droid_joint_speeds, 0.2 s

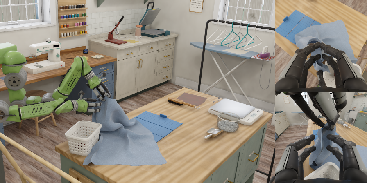R joints -58 29 63 5 58 -33 48, 416 519 1139, 17 96 -21, 99 -17 0, 30, tips 18 -23 147, 18 23 147, -18 24 147, -18 -23 146. L joints 49 2 81 66 67 -146 140, 448 565 1186, 50 35 -79, 57 -82 0, 0, tips 18 2 147, 18 -8 149, -18 -7 147, -18 9 147. Torso joints 713. Camera 1706 -711 1924, -58 73 -36, 77 64 5

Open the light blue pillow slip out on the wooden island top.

[0.00, 0.00, 0.00, 0.00, 0.00, 0.00, 0.00, 0.83, 0.000, 0.010, 0.000, 0.000, -0.010, 0.000, 0.000, -0.010, 0.000, 0.000, 0.015, 0.000, 0.00, 0.00, 0.00, 0.00, 0.00, 0.00, 0.00, 1.00, 0.000, 0.000, 0.000, 0.000, 0.000, 0.000, 0.000, 0.000, 0.000, 0.000, 0.000, 0.000, 0.000]
